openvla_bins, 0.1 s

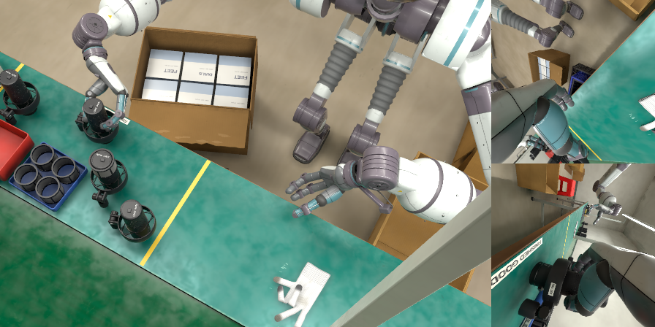R -408 -119 1519, -37 93 -7, 92 35 -19, 43, tips 19 25 153, 29 89 154, 5 87 154. L 133 100 1409, -84 51 20, 0 36 -93, 89, tips 21 -3 153, 30 -113 155, 5 -113 155. Camera 1438, 3 -42 -91

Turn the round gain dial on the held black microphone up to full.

127 127 127 128 128 128 60 128 121 131 128 133 130 128 129 128 128 128 128 128 128 128 191 128 128 128 128 128 128 128 128 128
